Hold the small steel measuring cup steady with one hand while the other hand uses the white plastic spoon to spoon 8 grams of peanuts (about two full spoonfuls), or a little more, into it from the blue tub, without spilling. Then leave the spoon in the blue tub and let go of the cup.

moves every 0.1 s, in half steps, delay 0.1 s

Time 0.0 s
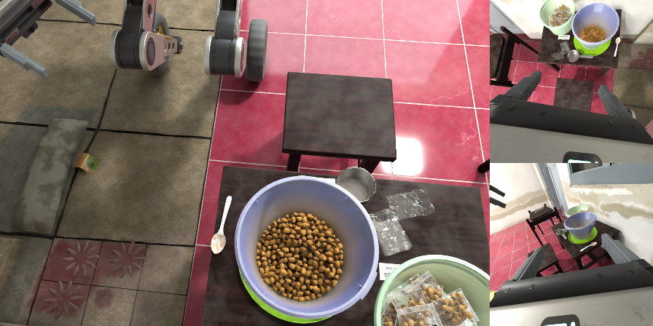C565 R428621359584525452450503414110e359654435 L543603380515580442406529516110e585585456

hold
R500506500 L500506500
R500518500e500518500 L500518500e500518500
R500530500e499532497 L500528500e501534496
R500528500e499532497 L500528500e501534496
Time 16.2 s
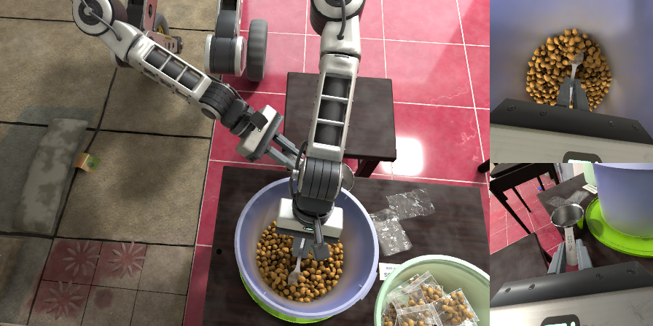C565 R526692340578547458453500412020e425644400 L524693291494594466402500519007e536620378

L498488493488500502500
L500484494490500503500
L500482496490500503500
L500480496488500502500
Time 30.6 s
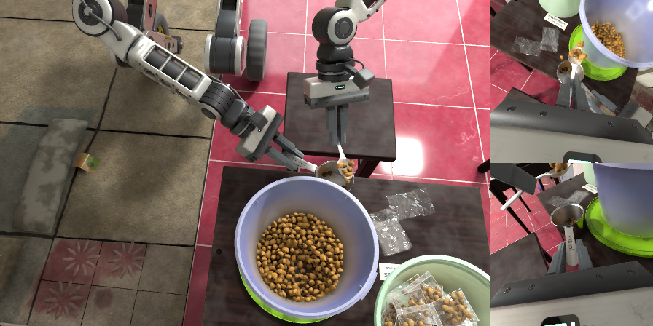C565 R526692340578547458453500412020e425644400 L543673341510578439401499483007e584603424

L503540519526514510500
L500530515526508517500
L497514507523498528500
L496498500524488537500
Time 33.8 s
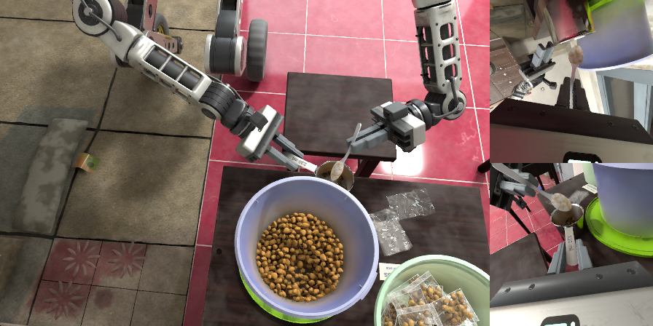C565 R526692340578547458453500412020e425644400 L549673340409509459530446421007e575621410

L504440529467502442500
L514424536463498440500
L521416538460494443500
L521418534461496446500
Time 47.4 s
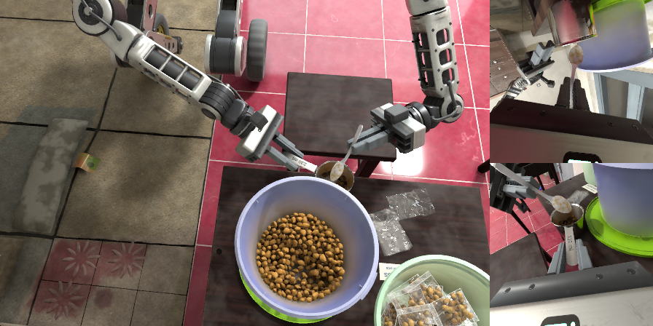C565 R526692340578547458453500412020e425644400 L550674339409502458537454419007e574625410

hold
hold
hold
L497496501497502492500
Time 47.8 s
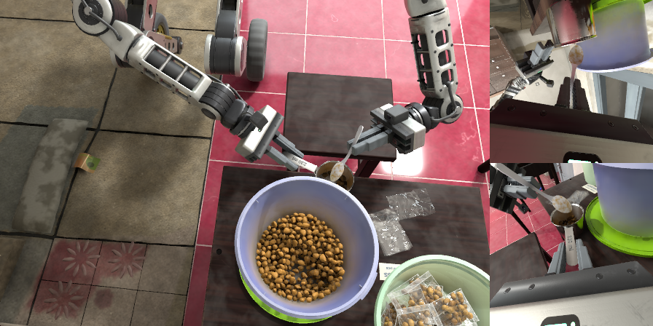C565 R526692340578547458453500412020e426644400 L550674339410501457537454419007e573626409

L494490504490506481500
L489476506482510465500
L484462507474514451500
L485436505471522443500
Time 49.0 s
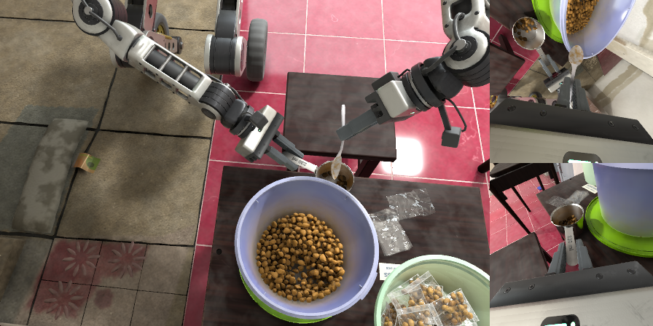C565 R526692340578547458453500412020e426644400 L538647329437577490432440458007e577599410

L450552420500534440500
L456566425497530443500
L461578431495526447500
L470584441494520455500
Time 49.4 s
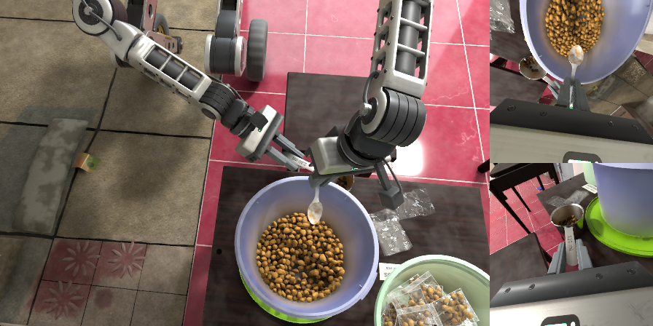C565 R526692340578547458453500412020e426644400 L527659312476597500405476479007e554595385

L476584452495514464500
L486582471497508475500
L492578488499506487500
L499566497
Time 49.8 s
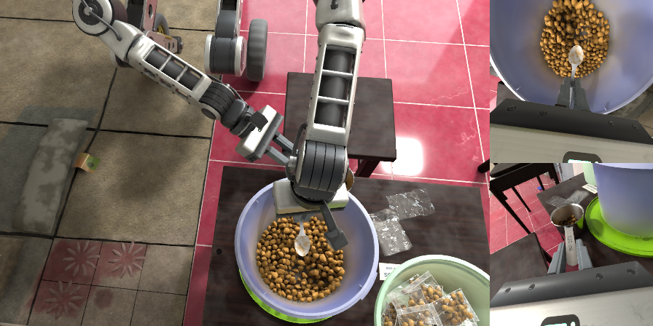C565 R526692340578547458453500412020e426644400 L523676303500600499401499489007e533604374

L498552499
L499532502
L499518502500500500528
L500508500
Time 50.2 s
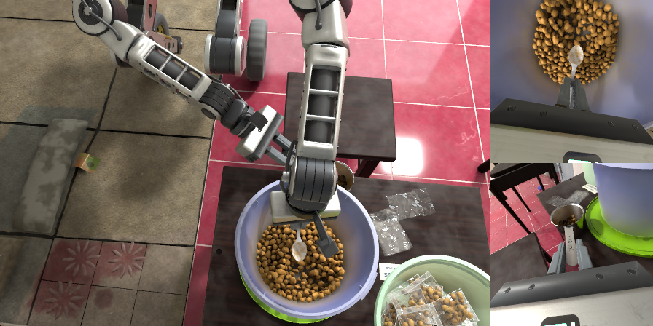C565 R526692340578547458453500412020e425644400 L523685303500600498401500490007e528611374

hold
L500500500
hold
hold
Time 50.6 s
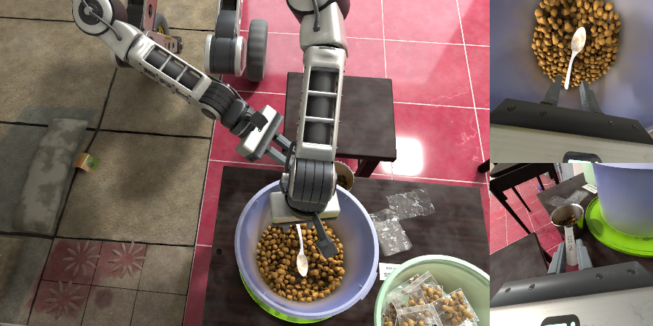C565 R526692340578547458453500412020e426644400 L523686303500600499401500490035e527612374

hold
hold
hold
hold
hold
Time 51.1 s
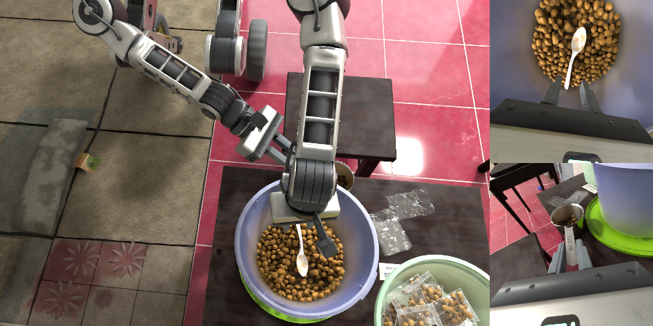C565 R526692340578547458453500412020e426644400 L523686303500600499401500490035e527612374

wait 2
R500500500500500500530 L501488498
R499500502 L501472498
R493496506 L500450496
R483488511 L500436496498500499504
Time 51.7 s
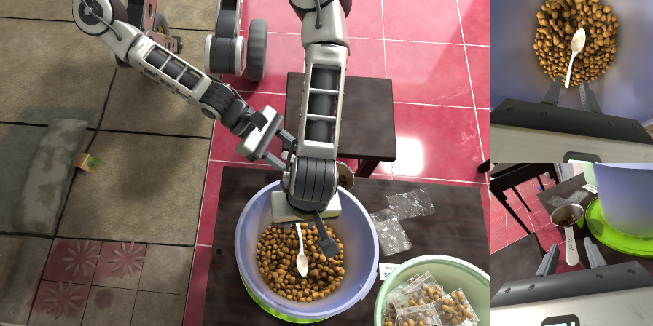C565 R526692340578547458453500412050e425644400 L523683303500600498401500490035e528610374

R467476517 L499422497496500500500
R454464523e426524497 L502418501492500499503e542432514
R453458522e426516497 L502432507484500498500
R457458522e440512500 L499450513475500497500
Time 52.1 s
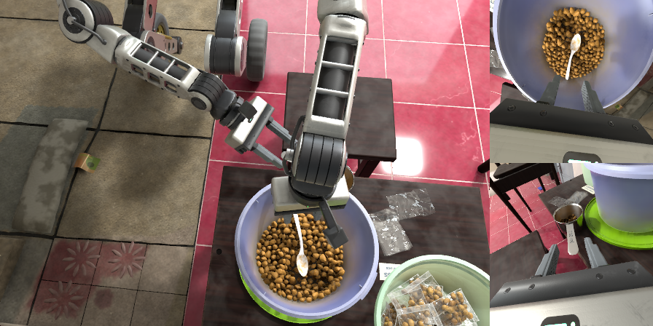C565 R519688344578547458452500412050e414650401 L523667302501600495401500490042e535599375

R459460523e445510502 L500462517469500496509
R459454523e448504501 L497466518461500495500e578464552
R462448521e451498500 L498470523453500494507e581482557
R469456518e462496498 L495468524450500495500e572492556
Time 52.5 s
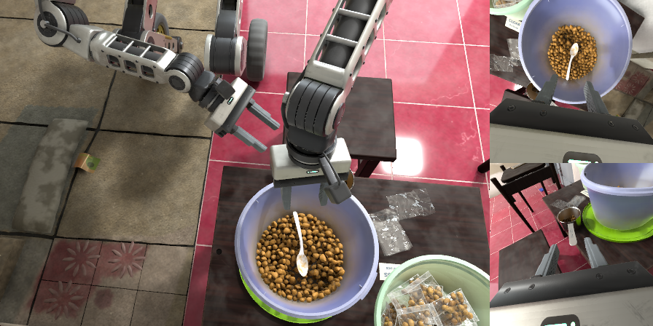C565 R510678348578547458452499412050e401652401 L523657306504596471401501489051e551587384

R479470511e475496499 L493470523452500496500e562508550
R489486506e487496499 L495478517463500496500e544514536
Re496498499 L496484511475502497500
R500500500 L498492506487502499500
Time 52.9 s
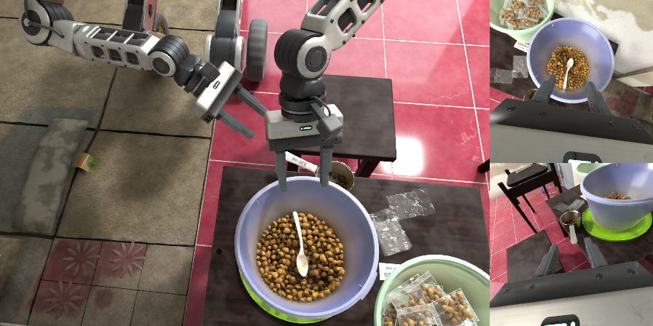C565 R505671351578547458453500412050e395651401 L522651310507580441401500489058e564588395

L499498502496500500505
hold
L500502500501500498497
hold
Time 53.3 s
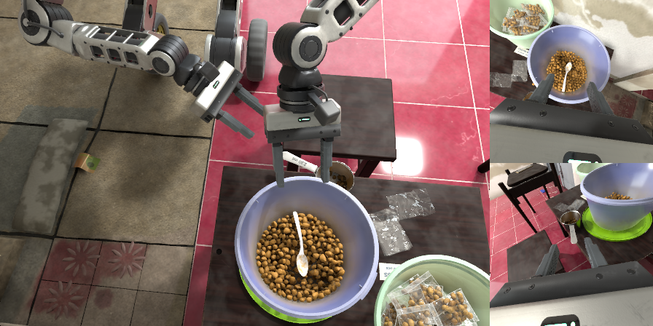C565 R504671351578547458453500412050e395651401 L522650311507576436401500489063e566588396

hold
L512502503503506499495
L528506507506516496481
L552512514512532492500
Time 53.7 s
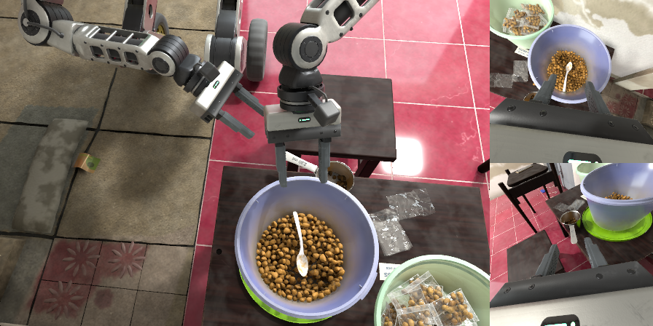C565 R505671351578547458453500412050e395651401 L523650311507577436400501491055e567588397

L573518522518544488487e544524552
L587524525518550486500
L590532522516550487496
L585546514511544494500
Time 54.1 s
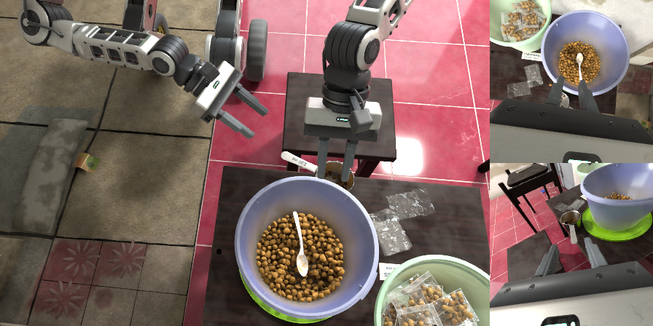C565 R504671351578547458453500412050e395651401 L537654315496584445403509521028e575593407

L580560505507536498500
L572570498503528503500
L562574494501524509500
L546574492496524511500
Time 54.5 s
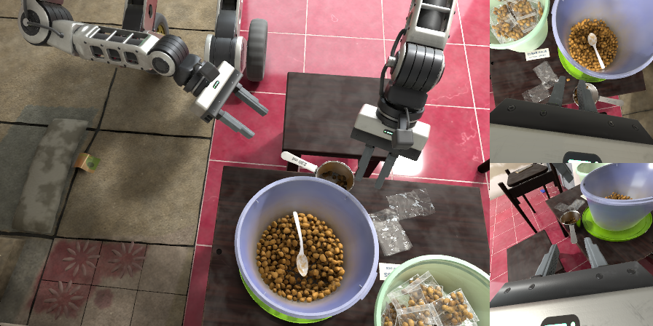C565 R504671351578547458453500412050e395651401 L555666317483587453412508547024e578599411

L526572493490524515500
L503566493484524519500
L487558495479524522500
L478550496479524522500
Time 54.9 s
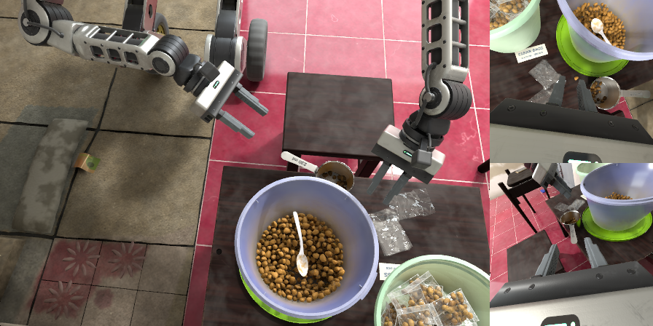C565 R505671351578547458453500412050e395651401 L561682315464581453421501562024e576609407

L479546498479522520500
L483534500483516515500
L489520500489508511500
hold
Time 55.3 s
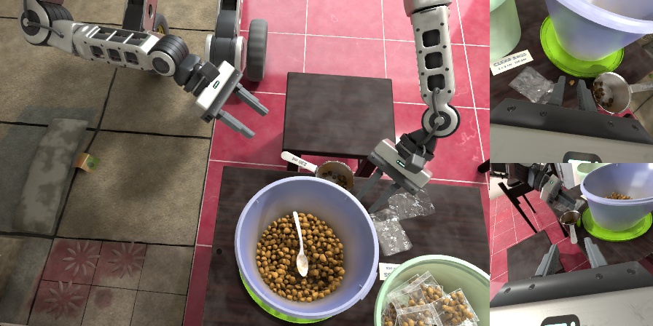C565 R505671351578547458453500412050e395651401 L557692315446567449431500573024e572621405

L497502501497502501500
hold
hold
L497506497
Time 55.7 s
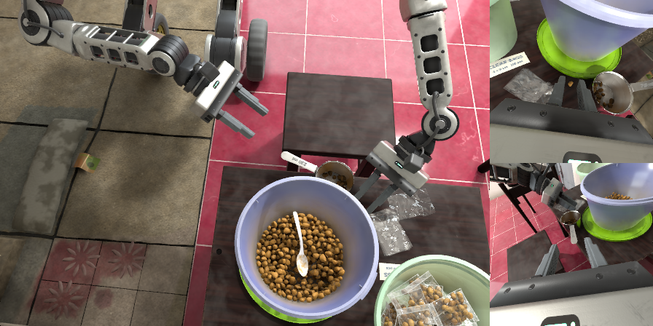C565 R505671351578547458453500412050e395651401 L556693315443564448433500574024e571623405

L493514495
L486522492
L482528491
L485528490
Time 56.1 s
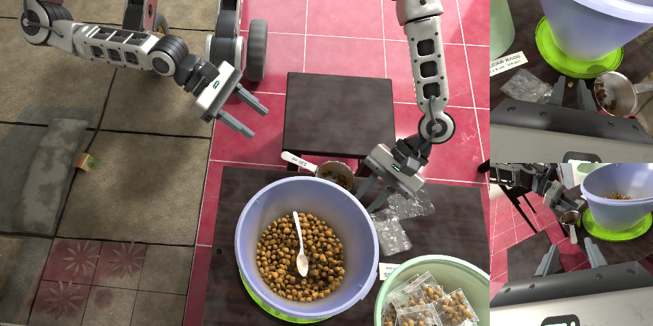C565 R505671351578547458453500412050e395651401 L555696314443564448433501574024e569625403

L490522492
L495516496
L498508499500500500497
L498502499
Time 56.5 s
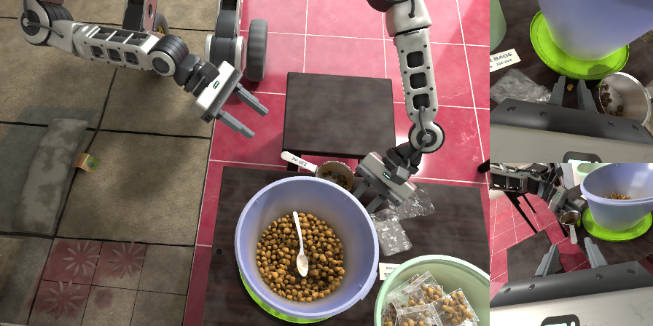C565 R505671351578547458453500412050e395651401 L553701312443564448433500574024e565629400

L498500499500500500497
hold
L500500500500500500497
hold
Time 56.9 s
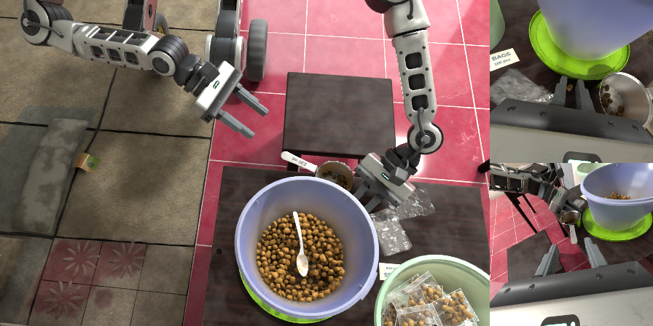C565 R505671351578547458453500412050e395651401 L552701312443564448433500574018e565629400

L500500500500500500497
hold
L500500500500500500497
hold
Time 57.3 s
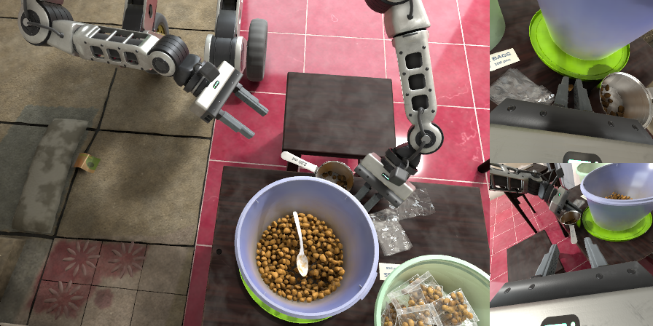C565 R505671351578547458453500412050e395651401 L552701312443564448433500574012e565629400

L500500500500500500497
hold
L500500500500500500497
hold
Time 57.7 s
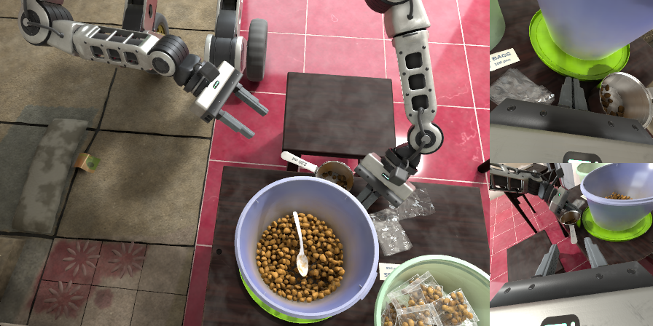C565 R505671351578547458453500412050e395651401 L552701312443564448433500574002e565629400

hold
hold
hold
hold
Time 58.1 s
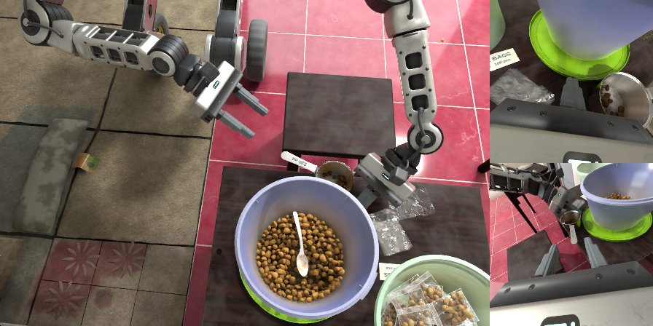C565 R505671351578547458453500412050e395651401 L552701312443564448433500574000e565629400

hold
hold
hold
hold
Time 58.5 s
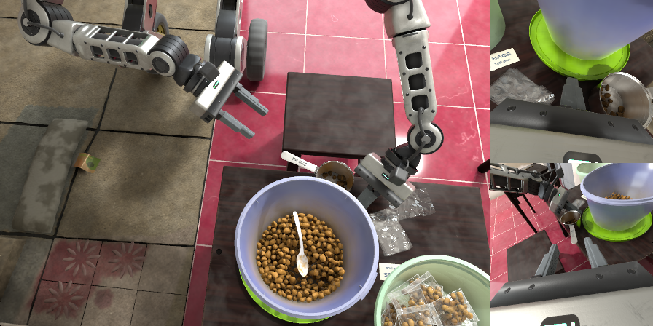C565 R505671351578547458453500412050e395651401 L552701312443564448433500574000e565629400

hold
hold
hold
hold
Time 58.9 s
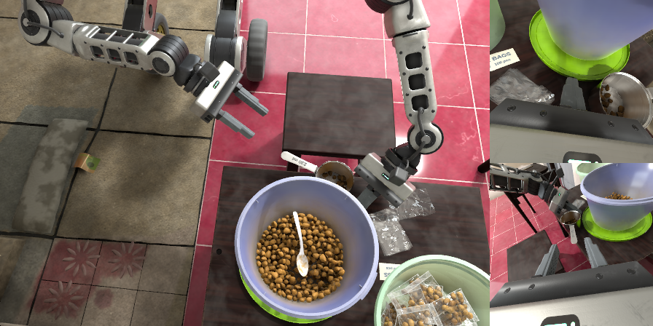C565 R505671351578547458453500412050e395651401 L552701312443564448433500574000e565629400

hold
hold
hold
hold
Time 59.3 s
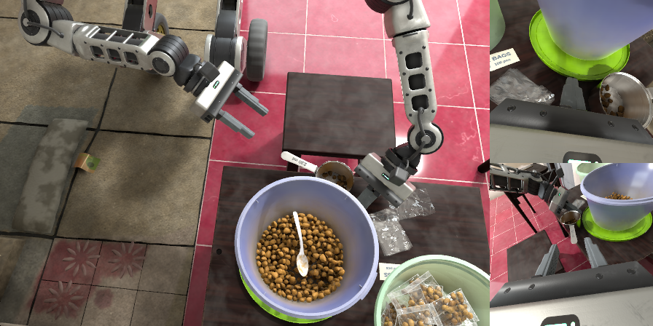C565 R505671351578547458453500412050e395651401 L552701312443564448433500574000e565629400

hold
hold
hold
hold
